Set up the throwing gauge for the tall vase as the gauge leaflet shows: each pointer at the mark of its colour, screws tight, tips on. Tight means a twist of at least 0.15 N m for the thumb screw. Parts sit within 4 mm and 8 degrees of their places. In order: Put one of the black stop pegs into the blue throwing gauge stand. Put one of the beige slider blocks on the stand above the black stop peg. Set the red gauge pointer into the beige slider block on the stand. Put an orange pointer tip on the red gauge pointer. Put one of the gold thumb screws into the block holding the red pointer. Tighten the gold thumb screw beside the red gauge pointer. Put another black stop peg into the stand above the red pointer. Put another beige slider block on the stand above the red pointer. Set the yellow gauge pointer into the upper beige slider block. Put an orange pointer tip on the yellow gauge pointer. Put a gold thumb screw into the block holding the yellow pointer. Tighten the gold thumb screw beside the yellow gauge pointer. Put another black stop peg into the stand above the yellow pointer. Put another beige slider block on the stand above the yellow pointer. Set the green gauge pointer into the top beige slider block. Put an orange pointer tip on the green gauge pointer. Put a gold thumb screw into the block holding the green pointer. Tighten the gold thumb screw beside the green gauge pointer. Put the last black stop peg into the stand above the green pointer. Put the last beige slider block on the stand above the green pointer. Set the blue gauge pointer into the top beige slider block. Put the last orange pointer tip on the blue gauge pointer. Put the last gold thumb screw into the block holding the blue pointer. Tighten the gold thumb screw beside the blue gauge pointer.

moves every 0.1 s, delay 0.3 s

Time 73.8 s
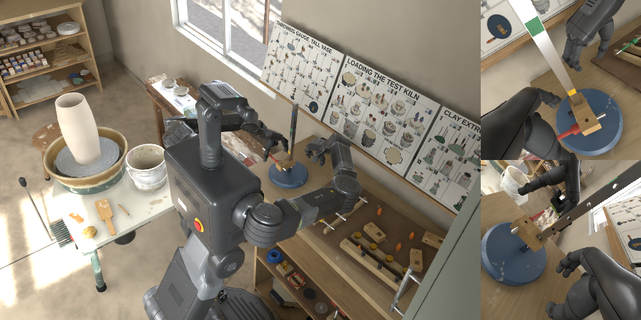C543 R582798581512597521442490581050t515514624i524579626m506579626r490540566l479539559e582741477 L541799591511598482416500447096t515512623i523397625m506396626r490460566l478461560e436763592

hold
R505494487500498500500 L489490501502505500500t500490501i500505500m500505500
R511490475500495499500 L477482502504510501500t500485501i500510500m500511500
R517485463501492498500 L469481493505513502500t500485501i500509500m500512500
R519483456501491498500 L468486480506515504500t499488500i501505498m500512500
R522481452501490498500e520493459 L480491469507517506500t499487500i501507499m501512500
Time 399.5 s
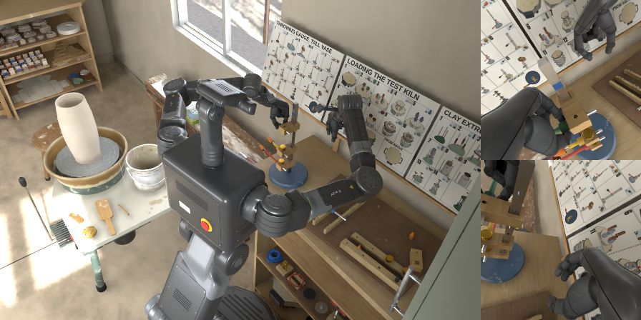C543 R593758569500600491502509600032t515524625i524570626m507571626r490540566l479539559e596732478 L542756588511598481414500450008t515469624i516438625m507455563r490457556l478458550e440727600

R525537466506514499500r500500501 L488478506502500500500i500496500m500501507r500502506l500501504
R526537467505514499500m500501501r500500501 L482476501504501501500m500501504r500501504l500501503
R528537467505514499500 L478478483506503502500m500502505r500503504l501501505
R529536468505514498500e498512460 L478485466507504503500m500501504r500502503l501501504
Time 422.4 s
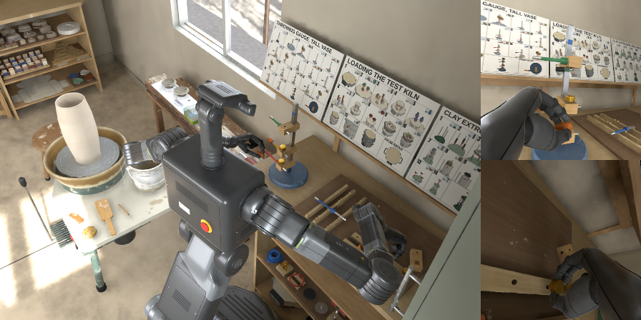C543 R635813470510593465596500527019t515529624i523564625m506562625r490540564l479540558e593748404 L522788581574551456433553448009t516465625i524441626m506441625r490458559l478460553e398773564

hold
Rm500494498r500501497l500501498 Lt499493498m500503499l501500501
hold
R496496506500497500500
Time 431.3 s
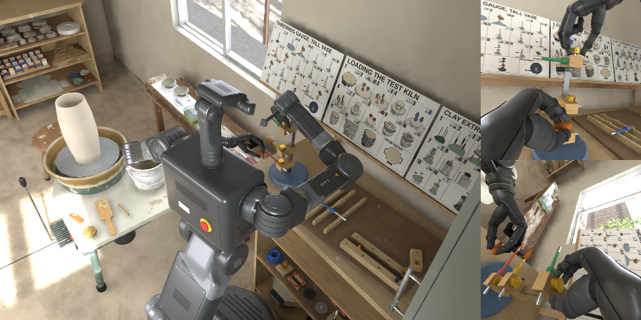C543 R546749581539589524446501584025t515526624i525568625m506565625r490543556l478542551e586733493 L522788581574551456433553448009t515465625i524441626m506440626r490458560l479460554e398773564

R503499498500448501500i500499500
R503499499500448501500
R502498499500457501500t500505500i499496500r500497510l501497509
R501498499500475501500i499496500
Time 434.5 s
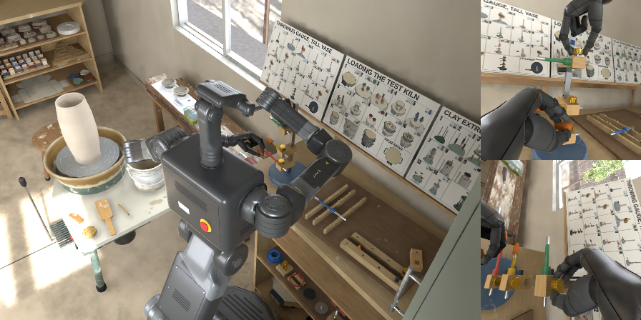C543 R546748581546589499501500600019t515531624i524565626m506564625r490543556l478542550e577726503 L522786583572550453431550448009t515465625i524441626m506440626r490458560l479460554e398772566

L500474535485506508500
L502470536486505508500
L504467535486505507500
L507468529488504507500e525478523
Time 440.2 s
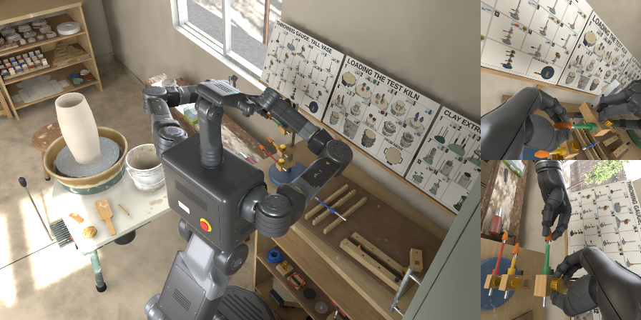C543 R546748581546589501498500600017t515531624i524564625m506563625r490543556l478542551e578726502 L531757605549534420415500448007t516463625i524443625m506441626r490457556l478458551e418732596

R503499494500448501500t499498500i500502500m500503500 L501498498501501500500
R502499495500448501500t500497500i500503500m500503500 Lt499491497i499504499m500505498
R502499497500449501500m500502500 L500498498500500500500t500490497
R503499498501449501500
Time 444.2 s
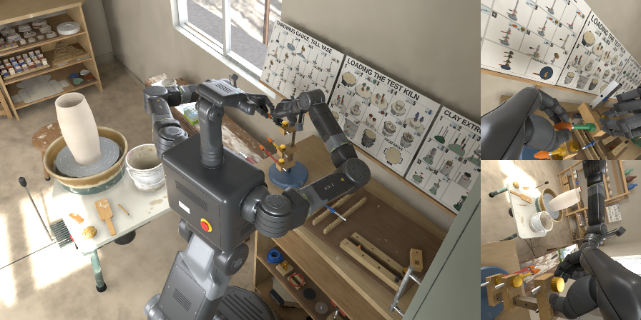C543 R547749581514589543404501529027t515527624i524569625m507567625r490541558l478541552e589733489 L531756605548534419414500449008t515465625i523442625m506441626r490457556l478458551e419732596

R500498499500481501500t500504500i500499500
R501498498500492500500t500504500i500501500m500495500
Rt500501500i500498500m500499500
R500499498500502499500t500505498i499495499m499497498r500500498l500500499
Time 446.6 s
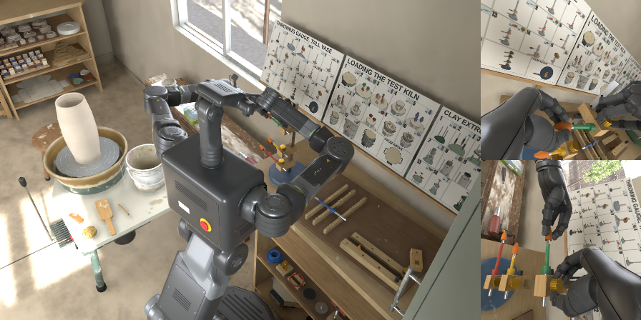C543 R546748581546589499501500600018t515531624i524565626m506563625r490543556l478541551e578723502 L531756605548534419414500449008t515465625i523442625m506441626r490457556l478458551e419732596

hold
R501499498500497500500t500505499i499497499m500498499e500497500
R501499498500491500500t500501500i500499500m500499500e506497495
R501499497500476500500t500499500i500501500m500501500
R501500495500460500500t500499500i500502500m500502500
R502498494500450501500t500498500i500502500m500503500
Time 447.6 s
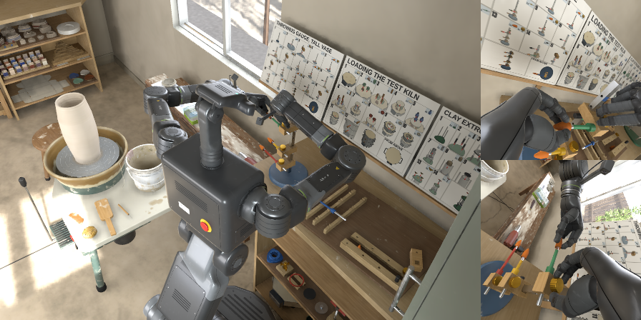C543 R546749581541589520453501589023t516529624i524568626m506565625r490543556l478541551e587726492 L531756605548534419414500449008t515465625i523442625m506441626r490457556l478458551e419732596

R504498498500450501500r500499502l500499502
R503498499500450501500m500501500r500500503l500499504
R502498499500450501500t500501500i500497499m500499500r500498509l501498508
R501499499500462501500t500504500i500493499m500495500r500498508
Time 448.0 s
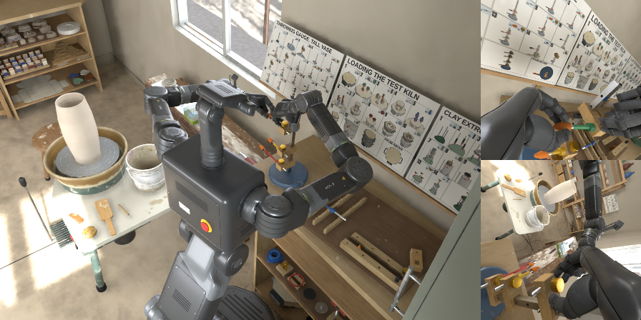C543 R546749581518589542407501537028t515526624i524570626m506567625r490543556l478541551e590732488 L531756605548534419414500449008t515465625i523442625m506441626r490457556l478458551e419732596

R500498499500479500500i500494500
R500499498500492499500t500504500i500496500m500495500
Rt499501500i500502500m500495500
R501499498500502500500t500503499i499498499m500499499
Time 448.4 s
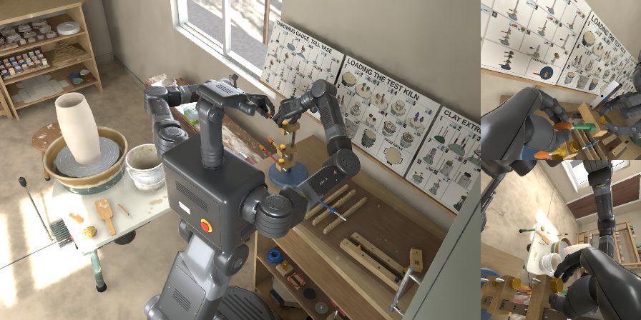C543 R546748581487589544404499473024t515527624i524567625m506566625r490540564l479539558e582730498 L531756605548534419414500449008t515465625i523442625m506441626r490457556l478458551e419732596

R500499498500506500500t500507498i499495499m500498498r500501498l500500499
R499499498500518500500t501506498i499496499r500500497l501500497
R498499497500532499500t501506499m500497499e522507475
R498499497501541500500t501507498i499496499m500496499r500500497l501501497
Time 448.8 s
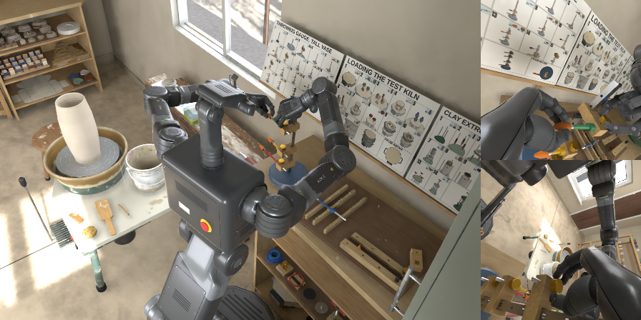C543 R546748581485589543406500467021t515529624i524566625m506563626r490540566l479539559e580730500 L531756605548534419414500449008t515465625i523442625m506441626r490457556l478458551e419732596

R498499497501543500500t501508498i499495499r500500497
R497499498501543500500t501509498i499494499m500495499l500500498
R497499499500543500500m500494498r500501497l500500498
R498499500501543501500l500500498
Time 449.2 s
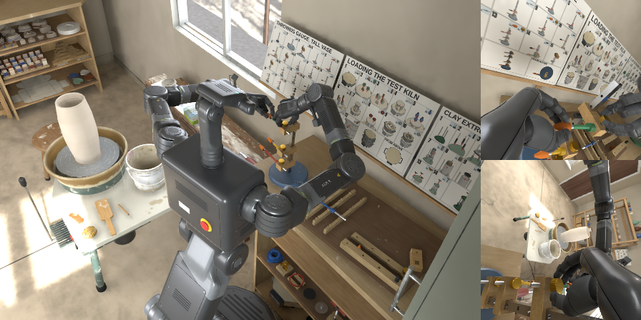C543 R546748581500589545400501497019t515530624i524565625m506564625r490540563l479539557e587732492 L531756605548534419414500449008t515465625i523442625m506441626r490457556l478458551e419732596

R499499500501543500500t502509497m500495498r500501497l500501498
R499499500501543500500
R499499501500543500500
R499499501500544500500r500501499l500501499
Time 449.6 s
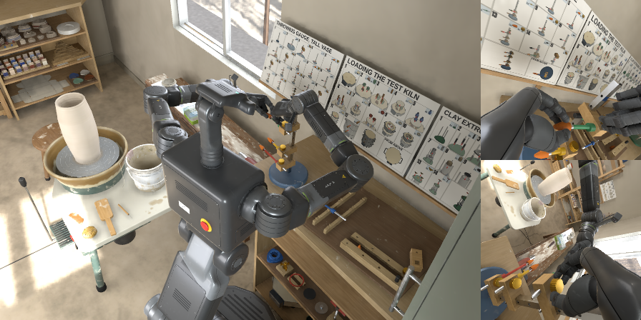C543 R546748581528589535421501561018t515530624i523564626m506563625r490541559l479540553e591728488 L531756605548534419414500449008t515465625i523442625m506441626r490457556l478458551e419732596

R499499501500542499500
R500498500501532499500
R500499499500518499500t500508498m500496498r500501499
R501498498500505499500t500503499i500498499m500499499
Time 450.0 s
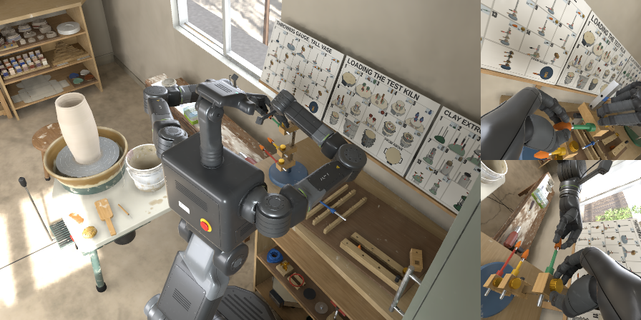C543 R546748581541590517463500593018t516531624i523565626m506563625r490541557l478541552e585723495 L531756605548534419414500449008t515465625i523442625m506441626r490457556l478458551e419732596

R501499497500496500500t500499500i500501500m500501500r500499500
R501499496500479500500m500501500r500499501e515501487
R501499495500462500500t500499500i500502500m500502500
R502499494500451500500t500498500i500502500m500502500
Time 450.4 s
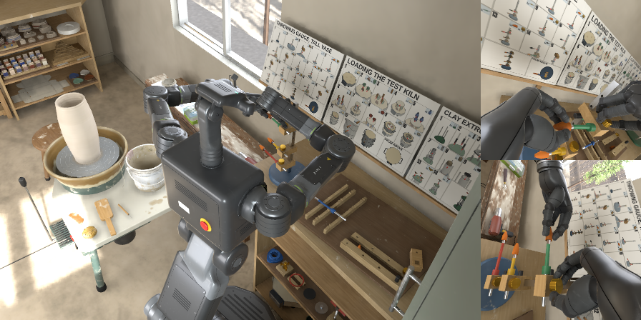C543 R546748581545589500500500600019t516530624i523565626m506563625r490542556l478542551e579720501 L531756605548534419414500449008t515465625i523442625m506441626r490457556l478458551e419732596

R502499495500449501500t500497500i500502500m500503500
R502499496500450501500t500498500i499502500
R502498497501451501500
R502498498501452501500
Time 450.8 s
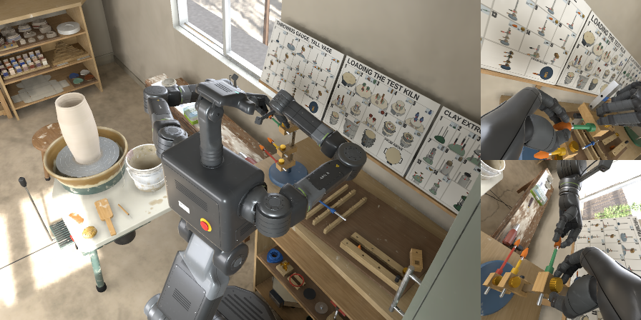C543 R546748581543589515465501594023t516529624i524568626m506565625r490542557l478542551e587723492 L531756605548534419414500449008t515465625i523442625m506441626r490457556l478458551e419732596

R503499499500451501500
R503499499500450501500i501499500
R503498499500449501500m500501500r500500501l500499501
R501498499501458501500t499503500i501494499m500495500r500499509l501497508
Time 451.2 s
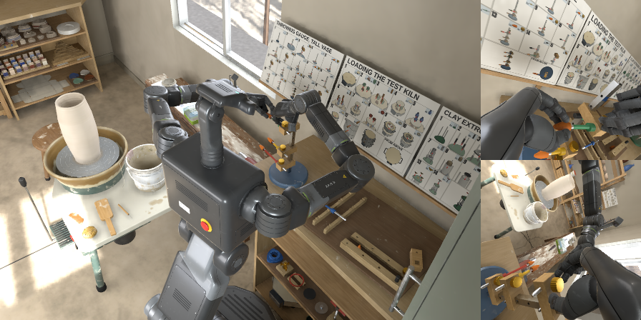C543 R547748580520589541409501542027t516527624i523570626m506568625r490542557l478542551e591729487 L531756605548534419414500449008t515465625i523442625m506441626r490457556l478458551e419732596

R500498499501475501500i500494499m500495500l501498508
R500499498500489500500i500494500m500495500
Rt499503500i500501500m500495500
R501499498500501499500t500501500i499500500m500499500
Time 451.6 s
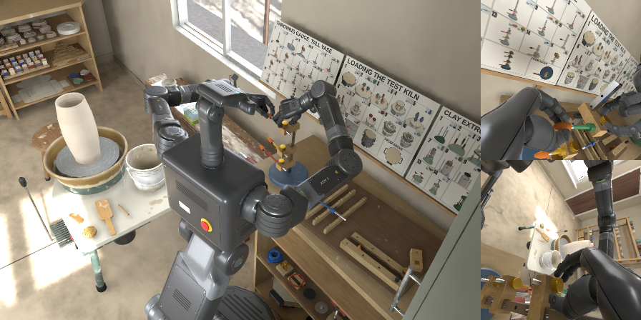C543 R547748581489589544403500476026t516527624i524568626m506567625r490541560l478540554e583730497 L531756605548534419414500449008t515465625i523442625m506441626r490457556l478458551e419732596

R501499498500504499500t500506499i499498499m500498499r500500498l500500499
R500499498500514500500t501507498i499496499m500497498r500500497l500500497
R499499498500528500500t501505499i500497499l501500497
R498499497500539500500m500496498r500500497e523505475
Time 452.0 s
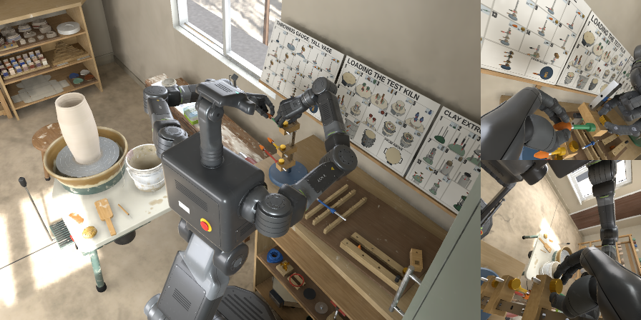C543 R546748581485589543406500467021t515529624i524566625m506563626r490541566l479539559e581729499 L531756605548534419414500449008t515465625i523442625m506441626r490457556l478458551e419732596

R497499497500543500500t501506498i500496499m500495498r500500497l501501498
R497499498501543500500t501507498l500500498
R497499499501542500500t501508498i499495499m499494498r500500497l500500498
R498499499501543500500l500500498
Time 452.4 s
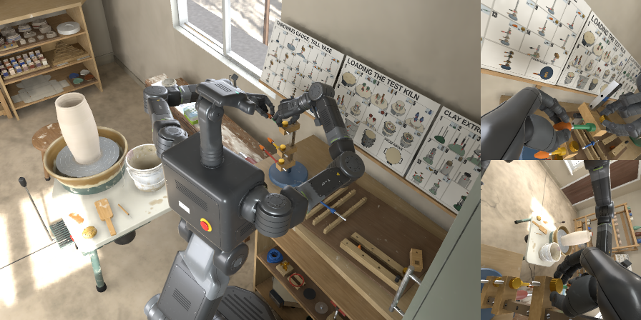C543 R546748581501589545400501501019t515530624i524565625m506564625r490541563l479539557e587731492 L531756605548534419414500449008t515465625i523442625m506441626r490457556l478458551e419732596

R498499500501543501500r500501497l500501498
R498499500501543500500m500495498l500501498
R498499500501544500500
R499499501501543500500r499501498l500501499
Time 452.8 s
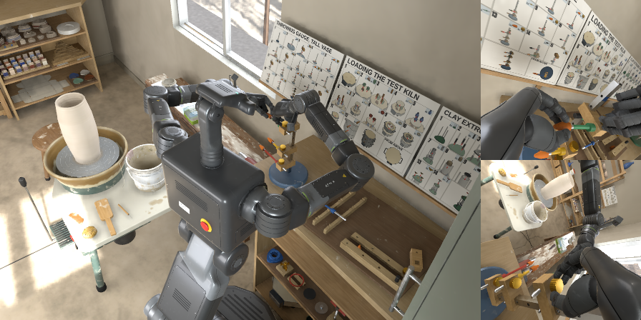C543 R546749581527589536418501557018t515531624i524565625m506563625r490540559l479540554e591727487 L531756605548534419414500449008t515465625i523442625m506441626r490457556l478458551e419732596

R499498501500543500500e473482528
R500498500500535499500
R500499499500522499500
R501498499501511500500
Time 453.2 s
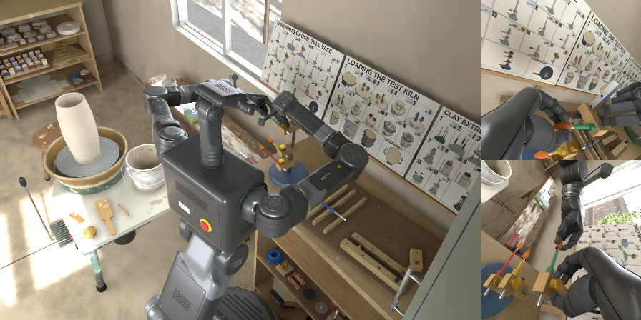C543 R546749581541589519459500591018t515531624i524565625m506563625r490541557l479541552e586721494 L531756605548534419414500449008t515465625i523442625m506441626r490457556l478458551e419732596

hold
hold
R500499498
hold
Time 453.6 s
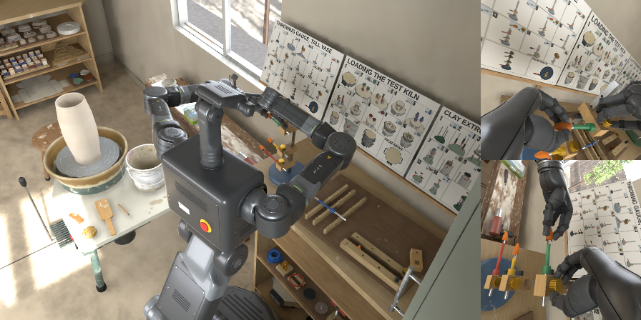C543 R546748581545589500499500600019t516531624i524565625m506563625r490542556l478541551e579717500 L531756605548534419414500449008t515465625i523442625m506441626r490457556l478458551e419733596

R500499498500499499500t501506498i499497499m500497499r500501500
R500499498500497499500t500502500i500499500m500499500
R501499497500492500500t500499500i500501500m500501500r500499500 L500498498
R501499496499476501500t500499500i500501500m500501500r500499500
R502500495499459500500t500498500i500502500m500502500
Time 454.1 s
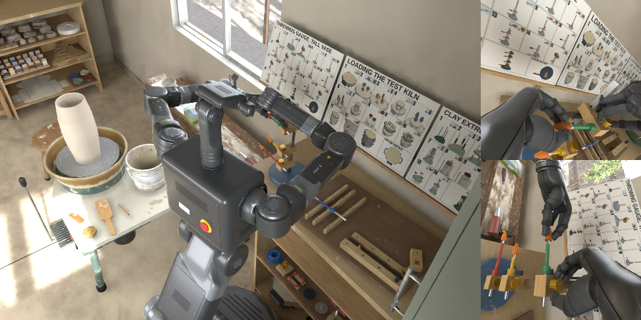C543 R546748581545589500501500600019t516530624i524565625m506563625r490542556l478541551e579717501 L531756605548534419414500449008t514465625i523442625m506441626r490457556l478458551e419733596

R502499495500450500500t500497500i500502500m500503500
R503499495501449501500i500502500
R502499496501450501500
R502499498500452501500
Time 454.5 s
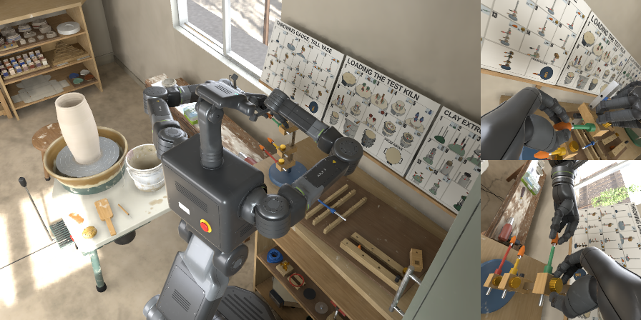C543 R546748581544589513470501595022t516529624i524567625m506565625r490542556l478541551e585720495 L531756605548534419414500449008t514465625i523442625m506441626r490457556l478458551e419732596

R503498498500453501500
R503498499500452501500i500499500
R503499499500450501500m500501500r500499504l500499501 Lt501491497m500506497
R503499499500449501500t499500500m500499500r500499509l500498506
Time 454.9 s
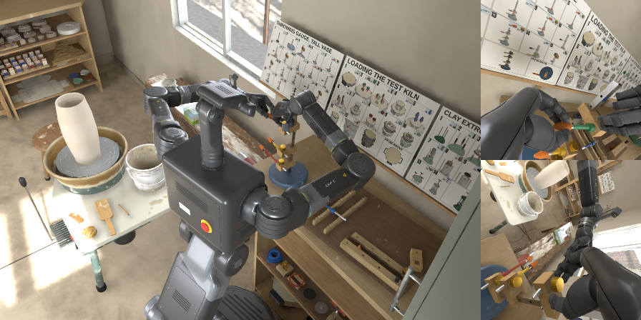C543 R546749580528589536420501560027t516526624i524569625m506567625r490542556l478541551e592727487 L531756605548534419414500449008t514465625i523442625m506441626r490457556l478458551e419732596

R502499499501461501500t499504500i500495500m500495500r500499509l501498508
R500499499501478500500i500495500
R500499498500491499500i500495500m500495500
Rt500503501i500501500m500499500
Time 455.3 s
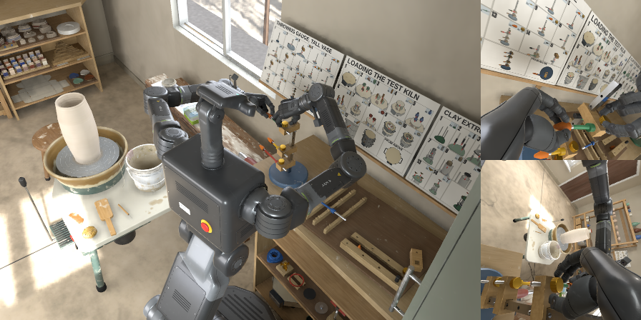C543 R547748581498589545400500496027t516526624i524569625m506568625r490541559l478541552e585730495 L531756605548534419414500449008t515465625i523442625m506441626r490457556l478458551e419732596

R501499498500501499500t500503499i500498499m500499499r500500499
R501499498500505499500t501507498i499495499m500497498r500500497l500500498
R500499498500517500500m500496498e513503487
R499499497500531500500r500500497l501500497
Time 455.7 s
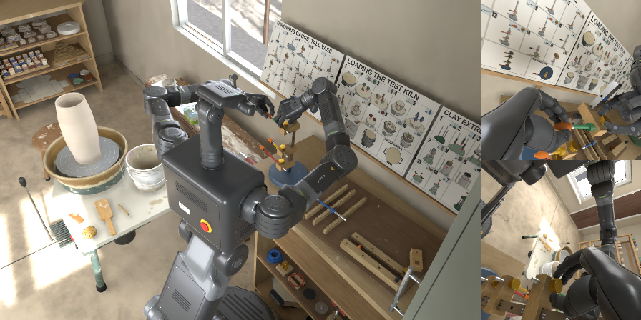C543 R546748581485589543406500467021t515529625i524565626m506563626r490540566l479539560e581729500 L531756605548534419414500449008t515465625i523442625m506441625r490457556l478458551e419732596

R498499497500540500500t501507498i499494498m500495498r500500497
R498500498501543500500t501508498r500500497l501501497
R498499498501543500500t501509497i499494498r500500497
R498499499501543500500m500495498r500500497l500500498e509482489
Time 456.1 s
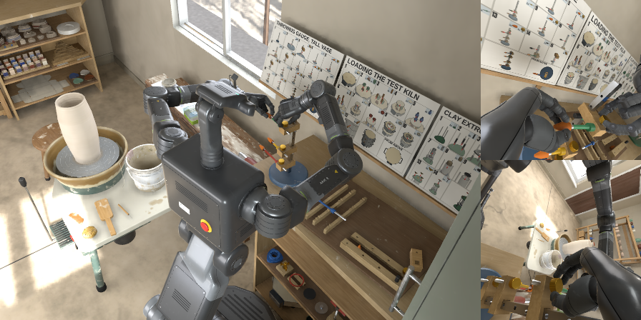C543 R546748581496589545401501489019t515531624i524565626m506563625r490540563l479539557e585730494 L531756605548534419414500449008t515465625i523442625m506441625r490457556l478458551e419732596

R498499499501543501500r500501497l500500498
R498499500501543501500l500500498
R498499500501543500500
R498499500500544499500r500501498l500501499
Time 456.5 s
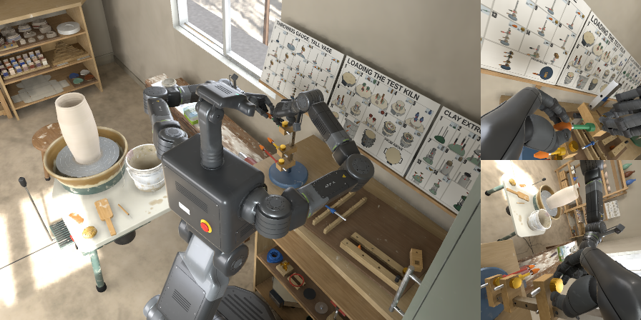C543 R546749581522589539412501547018t515531624i524565625m506563625r490540560l479540554e592727487 L531756605548534419414500449008t515465625i523442625m506441625r490457556l478458551e419732596

R499498501500544499500
R499498501501543500500 Lt499491498i500504499
R500498500501533499500r499502499l500501499
R500499499501519499500t501508498m500496499r499501500
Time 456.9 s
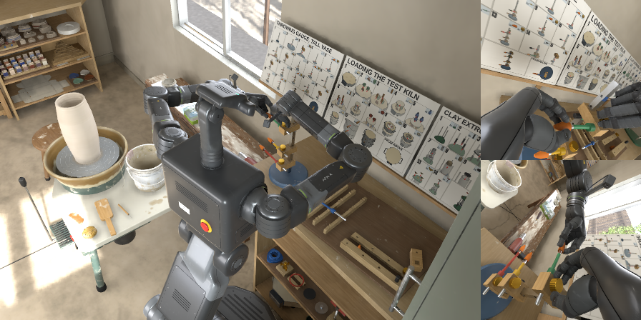C543 R546749581540589520455501589018t515531623i524565625m506563625r490541557l479540552e588719491 L531756605548534419414500449008t515465625i523442625m506441625r490457556l478458551e419732596

R500499498500506500500t501504499i500498499m500498499
R501499497500497500500t500499500i500501500m500501500r501499500l500499501
R501499497500481500500i500501500r501499500e513502488
R501499496500463500500t500498500i500502500m500502500
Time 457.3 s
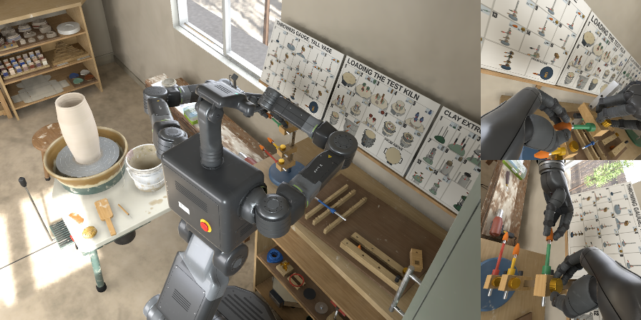C543 R546748581545589500499500600018t515530624i524565625m506563625r490543556l478542551e580715500 L531756605548534419414500449008t515465625i524443625m506441625r490457556l478458551e419732596

R502499495500453500500t500498500i500502500m500502500
R502499495500451500500t500498500i500502500m500502500
R502499496500452501500e517511480
R502499497500453501500
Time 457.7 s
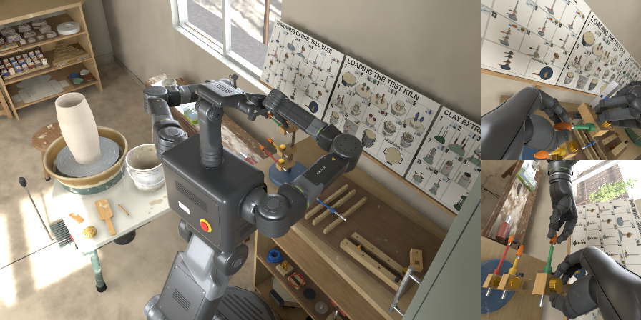C543 R546748581544589511475500597022t515529624i524567625m506564625r491541556l478541552e585716495 L531756605548534419414500449008t515465625i524443625m506441625r490457556l478458551e419732596

R503498497501454501500
R502498498501454501500
R503499498500453501500i499497500e487511518
R503499499500451501500i500499500 Le501496501
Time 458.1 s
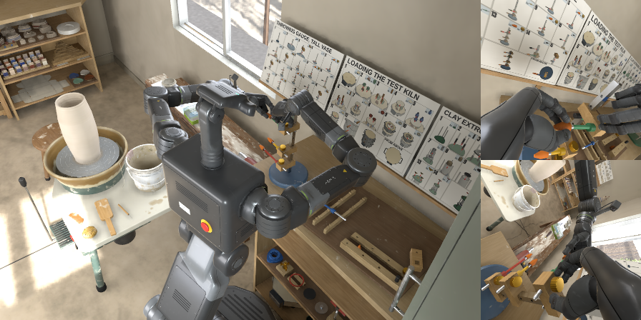C543 R547749581528589535420501560027t515527624i524571626m506566625r491541556l478541552e592722486 L531756605548534419414500449008t515465625i524443625m506441626r490457556l478458551e419732596

R503498500501454501500t500502501i500497500m500501500r499499510l501498508
R501498499501468501500t500503501i500495500
R500498498500483500500i500495500
Rt500505500i500499500r500500502
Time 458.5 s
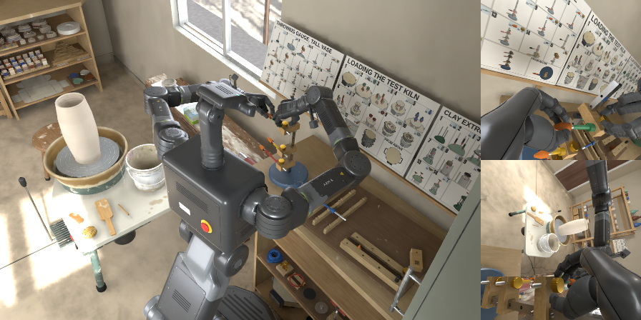C543 R547749581499589545400500498026t515527624i523569626m506567625r491541556l478541552e588727492 L531756605548534419414500449008t514465625i524443625m506441626r490457556l478458551e419732596

R501499498500499499500t500501499i500498499
R500499498500503499500t500505499i499496499m500498500r500500499l500500499
R499499498500509499500t501506498i499494499m500497499r500500497l501500497 Lt501490497m500505498
R499499498500523500500t501505499i499496499m500498499e517501483
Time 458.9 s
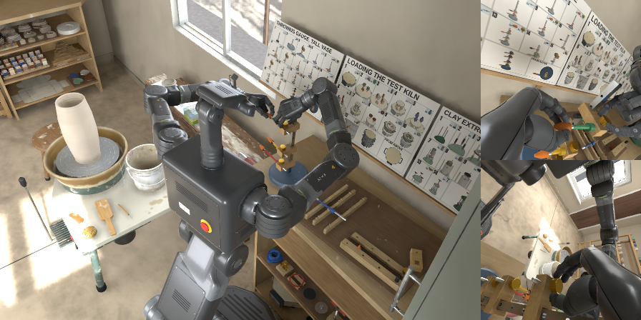C543 R546748581484589543406499467022t515529625i524566626m506568625r490540566l479539560e582726499 L531756605548534419414500449008t514465625i524443625m506441625r490457556l478458551e419731596

R498499498500535500500i500496499r500500497l501500497
R498499497501542500500t501505499i500495499m500499500r500500497
R498499498501543500500t501506499i499494499m500498500l500501498
R498499499501543500500t501508498r500500497l500501498
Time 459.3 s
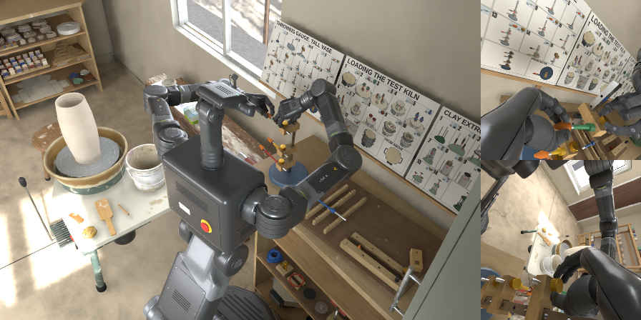C543 R546749581492589544402500481020t515531624i524565626m506566624r490540564l479539557e585727495 L531756605548534419414500449008t515465625i524443625m506441626r490457556l478458551e419731596

R498499500501543500500i499493498m500497499l500501498
R498499500501542500500t502509497i499492498m500496499r500501497l500501498
R498499501501543500500l500501498
R498499501500543500500m500497499r500501498l500501498e485474515
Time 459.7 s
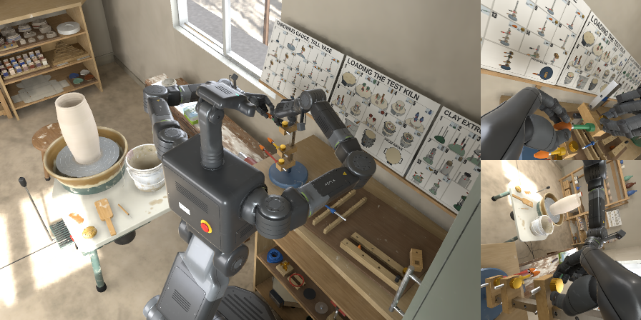C543 R546749581519589541408501540019t515531624i524565626m506565625r490540561l479540555e592723486 L531756605548534419414500449008t515464625i524443625m506441626r490457556l478458551e419731596

R499499501500543500500t501510497r500501498
R500499501501543500500
R500499501501540500500
R500499500501529500500r500502499l500501499
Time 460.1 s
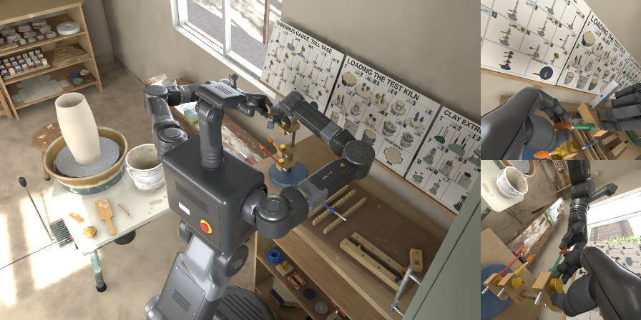C543 R546749581539589524447501585019t516531624i524565626m506564625r490541558l478541552e589713488 L531756605548534419414500449008t515464625i524443625m506441626r490457556l478458551e419731596

R500499499500515500500t500509498m500499499
Rt500507498i499494498
hold
Rt501508498
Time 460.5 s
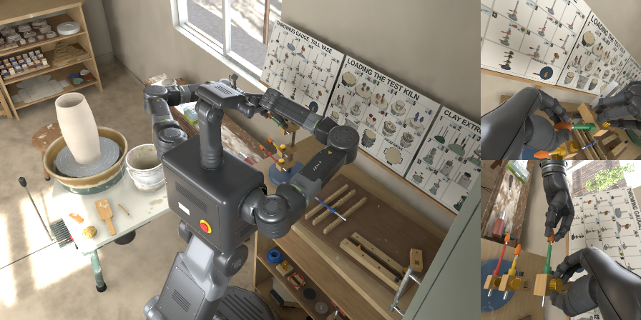C543 R546748581545589502497500600018t516531624i524565626m506564625r490542556l478541551e580708498 L531756605548534419414500449008t515464625i524443625m506441626r490457556l478458551e419731596

Rt502509498
Rt502510498i498493499m500498500
R501499498500498500500t501505499i499497499m500499500
R501499498500495500500t499500500i500500499m500500499
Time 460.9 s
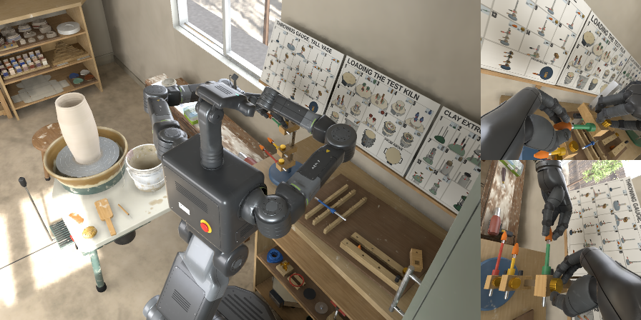C543 R546748581545589499502500600019t515531624i525565625m506565624r490543556l478542550e579707499 L531756605548534419414500449008t515464625i524443625m506441626r490457556l478458551e419731596

R501500497500483500500t500499500i500501500m500501500
R501500496500465500500t500498500i500501500m500502500e525509477
R502499495500453500500t500498499i500502500m500503500
R502499494500450500500t500498500i500502500
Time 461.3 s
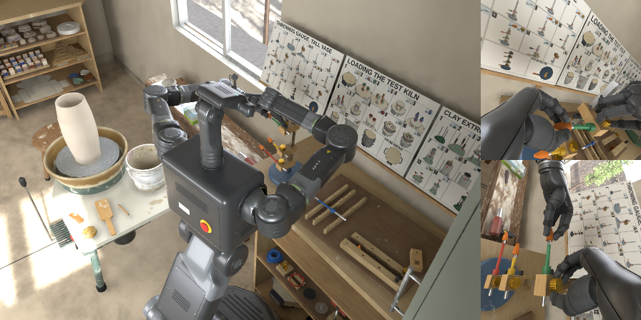C543 R546748581545589502496500600021t515530624i525566625m506565624r490543556l478542550e579707498 L531756605548534419414500449008t515464625i524443625m506441626r490457556l478458551e419731596

R502499495500451501500m500499500e519515478
R501499497500454501500t500499500m500499500
R502498498501456501500
R502499497501455501500i500497499e499523506
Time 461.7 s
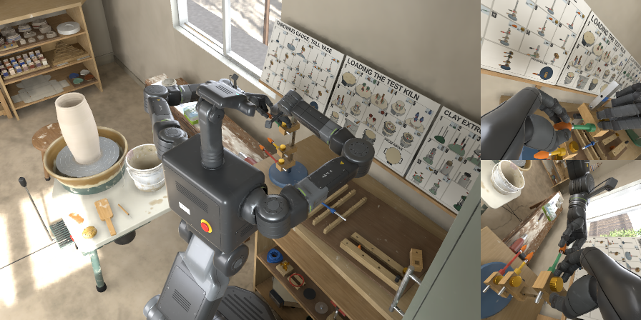C543 R546749580539589524445501584025t515528624i525569625m506568624r490543556l478542550e590713488 L531756605548534419414500449008t515464625i524443625m506441626r490457556l478458551e419731596

R504498498500454501500t500498500r500499501l500500501
R503498499500452501500
R502499499500452501500t500501500i499499500m500502501r500497509l501497507
R501499499500463501500t500504500i499496500r500498510l501497508
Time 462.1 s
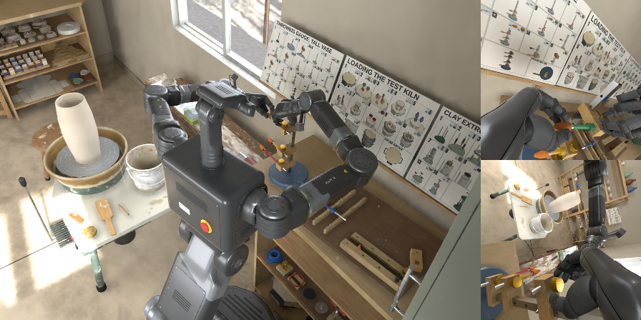C543 R547749581513589543404501527026t515527624i525569625m506567624r490543556l478542551e593720485 L531756605548534419414500449008t515464625i524443625m506441626r490457556l478458551e419731596

R500499499500479500500l501498507
R500499498500492499500t500504500i500496500
Rt500503500i500501500
R501499498500502499500i500499499m500498499r500500499
